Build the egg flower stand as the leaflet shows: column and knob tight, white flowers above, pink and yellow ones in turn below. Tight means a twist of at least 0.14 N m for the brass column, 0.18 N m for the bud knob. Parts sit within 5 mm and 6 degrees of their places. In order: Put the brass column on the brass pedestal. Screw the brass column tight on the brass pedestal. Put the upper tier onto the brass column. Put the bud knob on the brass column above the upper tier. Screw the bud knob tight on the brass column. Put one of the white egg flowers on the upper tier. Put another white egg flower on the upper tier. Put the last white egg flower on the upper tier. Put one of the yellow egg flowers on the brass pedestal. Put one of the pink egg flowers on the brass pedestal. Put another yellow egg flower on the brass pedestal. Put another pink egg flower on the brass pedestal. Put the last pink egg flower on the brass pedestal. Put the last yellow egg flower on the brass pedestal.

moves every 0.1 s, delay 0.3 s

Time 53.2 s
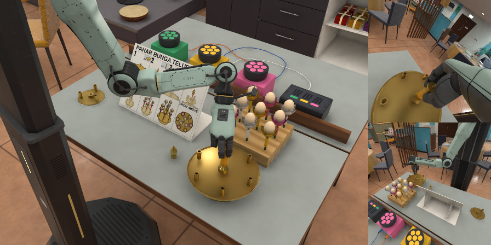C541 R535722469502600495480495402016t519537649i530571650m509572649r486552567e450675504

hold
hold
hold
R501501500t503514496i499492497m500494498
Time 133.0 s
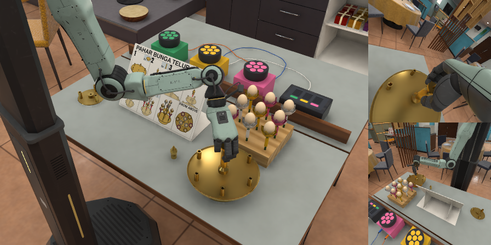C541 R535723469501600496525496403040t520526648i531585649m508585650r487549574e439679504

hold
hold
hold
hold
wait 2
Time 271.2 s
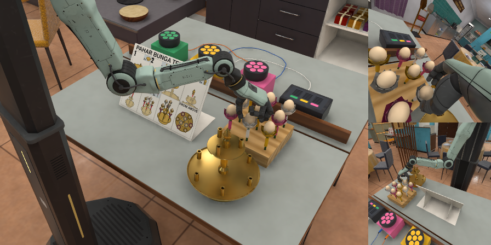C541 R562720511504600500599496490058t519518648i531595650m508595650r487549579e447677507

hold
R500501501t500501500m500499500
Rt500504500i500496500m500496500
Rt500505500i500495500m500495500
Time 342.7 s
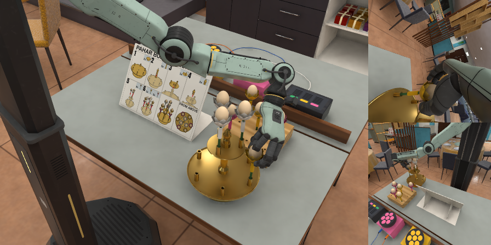C541 R559710453453587482518489402067t519513648i531599650m508599650r487548580e493641498

R519469511506493498500
R516476517506491497500
R513481524505489496500
R512484529503488495500
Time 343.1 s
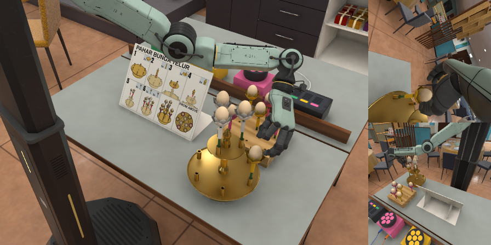C541 R566698455456588484522494403067t519513648i531599650m508599650r487548580e496638498

R510487531502487495500
R509490533502487495500
R508494532503488495500
R507496530503488495500
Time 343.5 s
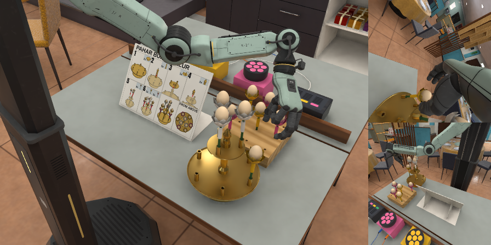C541 R572690466464592483538498408067t519513648i531599650m508599650r487548580e493643502

R503498528503488495500
R499500527504489494500
R494501528506489494500
R490502529507490494500
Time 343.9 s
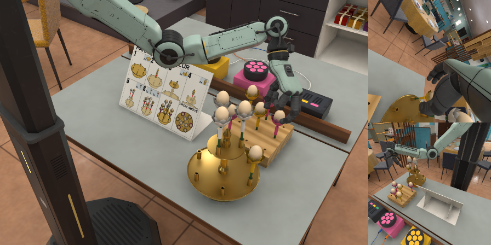C541 R575687479475595480555497417067t519513648i531599650m508599650r487548580e487650508

R487502528507490493500
R486503527507490494500
R484504527507490494500
R482505527507490494500
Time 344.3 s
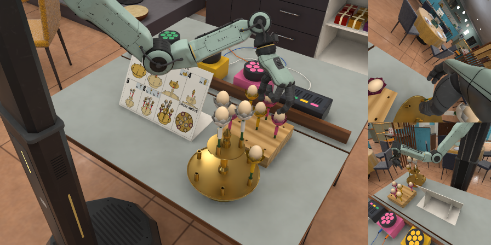C541 R572688492488598485568498427067t519513648i531599650m508599650r487548580e478658511

R480506527507490494500
R479506526507490494500
R477509525507490494500
R476512524508490495500
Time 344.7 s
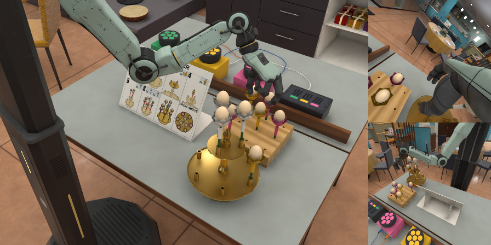C541 R565689504499600494579497438067t519513648i531599650m508599650r487548580e465668512

R474518523508491496500
R474524520507492497500
R477530516507492497500
R482533513506493497500
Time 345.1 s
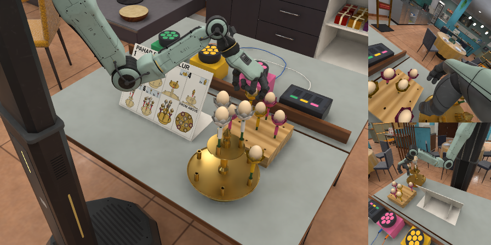C541 R555694515508600505587495450067t519513648i531599650m508599650r487548580e450676512

R488531508504495498500
R493526504502497500500
R497522501500498500500
R500520499
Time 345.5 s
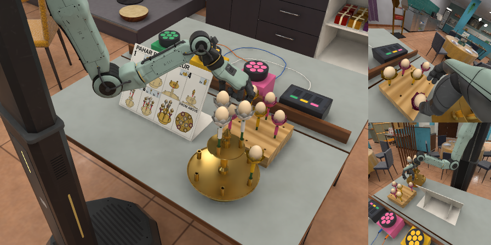C541 R546707523511598515592495460066t519513648i531599650m508599650r487548580e434681510

R500518498
R500516498
R500515499
R500515500
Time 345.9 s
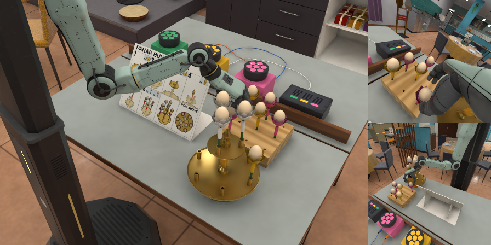C541 R545716523511598515593495463066t519513648i531599650m508599650r487548580e429682509

R500512501
R500508501
R499504500
hold
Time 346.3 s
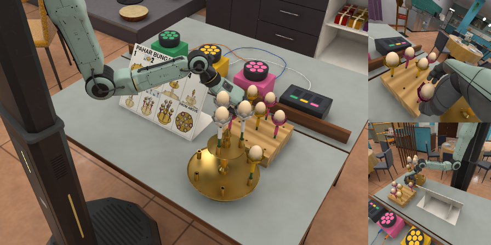C541 R545723523511598515593495462066t519513648i531599650m508599650r487548580e428682509

R500500500
hold
hold
hold
Rt500504500i500496500m500497500
